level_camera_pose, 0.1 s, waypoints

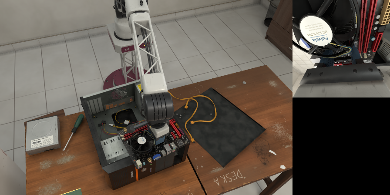R 37 837 506, 0 100 0, -46 0 89, 45. Camera 1034, 0 76 64, 100 0 0
R509709376500600500454500589045

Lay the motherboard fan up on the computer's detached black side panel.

R509702376500600500454500589035
